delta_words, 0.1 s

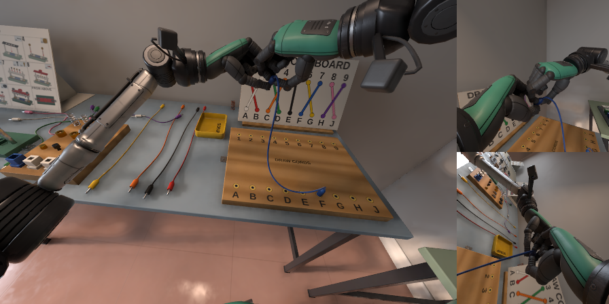R 97 112 345, -13 82 55, -87 -36 34, 2, tips 18 33 106, 19 57 108, 6 44 73, -10 40 64, -21 39 57. L 93 109 346, 86 47 -20, -49 66 -57, 1, tips 15 -36 124, 16 -58 125, 7 -45 62, -10 -42 56, -22 -41 51. Base. Camera 1161, 4 69 72, 100 -6 0

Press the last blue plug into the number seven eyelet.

R right 0 tipaway 0 close 2t501508496i502491495m500500497r500500497l500500498 L right 0 tipaway 0 close 1t502488496i502511496m500500500r500500500l501500500 B500500500
